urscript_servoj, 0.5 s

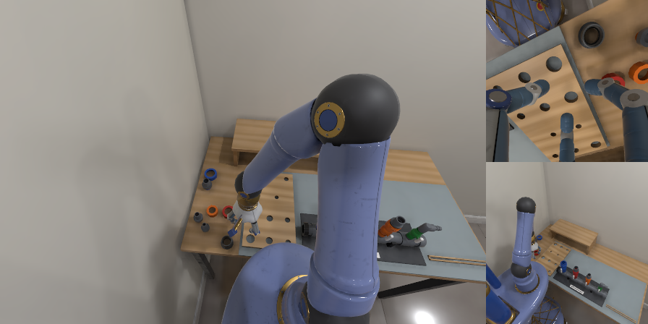R joints -8 27 29 139 -39 20 36, 308 173 129, 1 1 -100, 81 58 1, 50, tips 0 -33 147, 29 16 147, -28 16 147. Torso joints 585. Base. Camera 15 158 843, 61 6 -79, 10 -100 0
servoj([-0.1374, 0.4678, 0.5147, 2.4305, -0.6814, 0.3572, 0.6308])
rq_move(166)
set_thumb([0.000, -0.033, 0.147])
set_index([0.029, 0.016, 0.147])
set_middle([-0.028, 0.016, 0.147])
set_torso([0.585])
set_base([0.000, 0.000, 0.0000])

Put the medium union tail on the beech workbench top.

servoj([0.4959, 0.3257, 0.7463, 2.4530, -0.4970, 0.4839, -0.0891])
rq_move(167)
set_index([0.028, 0.016, 0.147])
